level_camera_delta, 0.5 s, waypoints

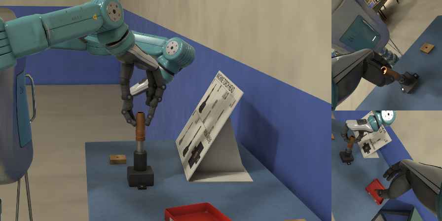R -52 249 1215, 1 100 0, 81 0 59, 40, tips 15 19 124, 24 74 125, 6 74 125. L -65 363 1501, 0 100 0, 100 0 -2, 20, tips 15 -28 124, 23 -64 125, 6 -63 125. Base. Camera 545, 0 22 98, 100 -2 0

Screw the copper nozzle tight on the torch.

R500500500500500500499t500500500i500500500m500500500 L500500499500424500514t501509499i500491500m500490500 B500500500
